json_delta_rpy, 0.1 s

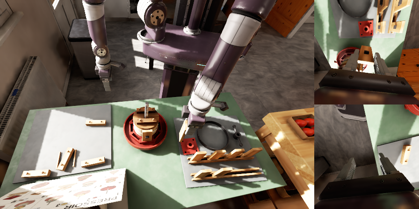R 202 -384 132, 0 0 -100, 95 32 0, 70. L 418 63 236, -1 2 -100, 99 12 -1, 45. Base. Camera 744 -41 760, -60 -6 -80, -22 97 9

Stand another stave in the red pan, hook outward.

{"left": {"position": {"x": -1.9, "y": -19.5, "z": -7.0}, "rotation": {"roll": 0.0, "pitch": -0.1, "yaw": -6.0}, "grip": 0.37}}
